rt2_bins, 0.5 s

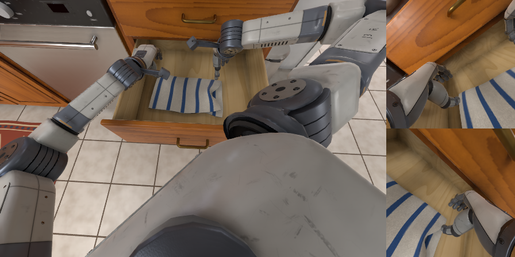R 342 -398 616, -6 0 -100, 70 -71 -5, 54, tips 15 12 125, 21 82 126, 4 82 125, -13 82 121, -27 83 109. L 500 -226 634, 23 -34 -91, -62 67 -41, 55, tips 15 -12 124, 21 -82 126, 4 -81 125, -12 -82 121, -28 -84 109. Camera 82 -38 1051, 28 -25 -93, -67 -75 0

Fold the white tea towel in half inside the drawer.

0 113 144 146 154 154 129 111 128 128 128 128 128 128 128 128 128 128 128 128 128 128 128 115 141 149 118 116 118 110 128 128 128 128 128 128 128 128 128 128 128 128 128 128 128
